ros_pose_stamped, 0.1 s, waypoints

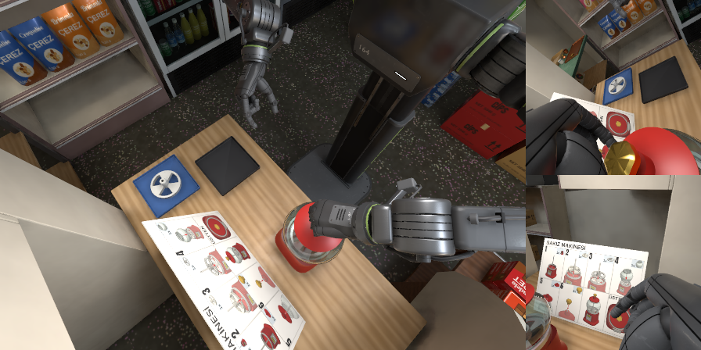R 457 -74 1194, -2 65 -76, 100 3 0, 33, tips 13 8 105, 13 71 106, 5 37 63, -9 34 56, -18 33 50. L 514 188 1165, -1 2 -100, -47 88 2, 17, tips 12 -19 104, 12 -60 105, 6 -36 59, -9 -34 53, -17 -33 48. Base. Camera 682 199 1667, -25 -31 -92, -77 64 -1
right_pose: {position: {x: 0.4571, y: -0.0743, z: 1.1944}, orientation: {x: -0.655, y: -0.673, z: -0.241, w: 0.246}}
right_gripper: {position: 0.0333}
right_thumb: {thumb_x: 0.0129, thumb_y: 0.0078, thumb_z: 0.1046}
right_index: {index_x: 0.0129, index_y: 0.0708, index_z: 0.1056}
right_middle: {middle_x: 0.0051, middle_y: 0.0367, middle_z: 0.0628}
right_ring: {ring_x: -0.0086, ring_y: 0.0342, ring_z: 0.0556}
right_little: {little_x: -0.0176, little_y: 0.0327, little_z: 0.0497}
left_pose: {position: {x: 0.5139, y: 0.1882, z: 1.1655}, orientation: {x: 0.241, y: -0.970, z: -0.009, w: 0.001}}
left_gripper: {position: 0.0169}
left_thumb: {thumb_x: 0.0124, thumb_y: -0.0186, thumb_z: 0.1042}
left_index: {index_x: 0.0124, index_y: -0.0599, index_z: 0.1052}
left_middle: {middle_x: 0.0056, middle_y: -0.0364, middle_z: 0.0591}
left_ring: {ring_x: -0.0086, ring_y: -0.0339, ring_z: 0.0531}
left_little: {little_x: -0.0174, little_y: -0.0328, little_z: 0.0478}
base: {forward: 0.0000, left: 0.0000, turn_left: 0.000}

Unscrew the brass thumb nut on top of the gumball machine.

right_pose: {position: {x: 0.4572, y: -0.0734, z: 1.1944}, orientation: {x: -0.655, y: -0.673, z: -0.241, w: 0.246}}
right_gripper: {position: 0.0337}
right_thumb: {thumb_x: 0.0130, thumb_y: 0.0070, thumb_z: 0.1046}
right_index: {index_x: 0.0129, index_y: 0.0710, index_z: 0.1056}
right_middle: {middle_x: 0.0051, middle_y: 0.0367, middle_z: 0.0626}
right_ring: {ring_x: -0.0086, ring_y: 0.0333, ring_z: 0.0555}
right_little: {little_x: -0.0181, little_y: 0.0326, little_z: 0.0494}
left_pose: {position: {x: 0.5123, y: 0.1883, z: 1.1670}, orientation: {x: 0.592, y: -0.806, z: -0.005, w: 0.002}}
left_gripper: {position: 0.0030}
left_thumb: {thumb_x: 0.0144, thumb_y: -0.0356, thumb_z: 0.1002}
left_index: {index_x: 0.0149, index_y: -0.0413, index_z: 0.0997}
left_middle: {middle_x: 0.0056, middle_y: -0.0365, middle_z: 0.0552}
left_ring: {ring_x: -0.0086, ring_y: -0.0339, ring_z: 0.0512}
left_little: {little_x: -0.0174, little_y: -0.0332, little_z: 0.0452}
base: {forward: 0.0004, left: 0.0005, turn_left: 0.001}
